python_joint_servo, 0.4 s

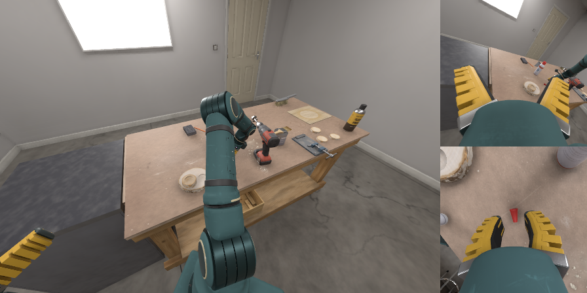R joints 52 34 -45 91 54 65 40, 202 -690 966, 41 15 -90, 35 -94 0, 37. L joints -19 8 -4 141 121 49 33, 436 -39 1240, 47 -88 -7, -85 -47 25, 87. Torso joints 149. Camera 38 -79 1555, 26 -72 -65, -94 -34 0
right.servo_j([0.906, 0.586, -0.787, 1.591, 0.949, 1.129, 0.703])
right.gripper.move(0.037)
left.servo_j([-0.339, 0.146, -0.063, 2.454, 2.112, 0.856, 0.577])
left.gripper.move(0.087)
torso.move(0.149)

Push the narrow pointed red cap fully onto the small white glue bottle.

right.servo_j([0.926, 0.646, -0.744, 1.603, 1.012, 1.065, 0.661])
right.gripper.move(0.036)
